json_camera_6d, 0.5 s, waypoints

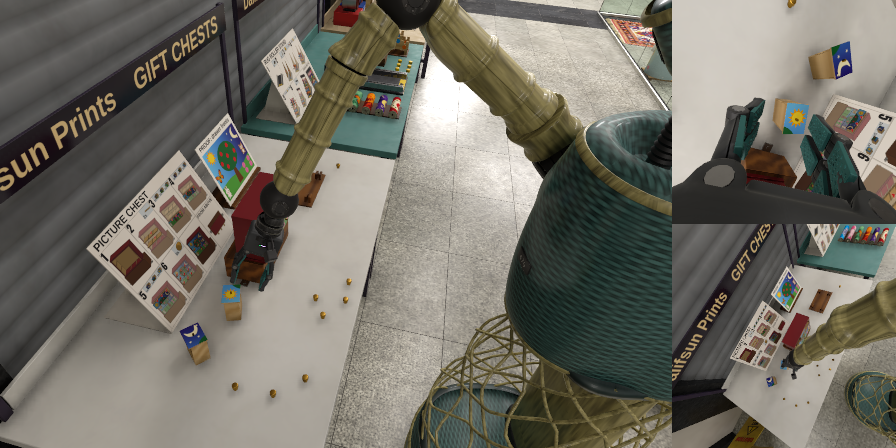R -214 129 1111, -38 80 47, -93 -31 -22, 59. Base. Camera 987, 5 -75 -66
{"arm": {"position": [-0.214, 0.129, 1.111], "rotation": [0.032, 0.518, -0.855, -0.925, -0.308, -0.221], "gripper": 0.059}, "base": [0.000, 0.000, 0.000]}

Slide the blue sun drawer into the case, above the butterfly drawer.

{"arm": {"position": [-0.265, 0.148, 1.124], "rotation": [0.118, 0.661, -0.741, -0.992, 0.040, -0.122], "gripper": 0.060}, "base": [0.000, 0.000, 0.000]}
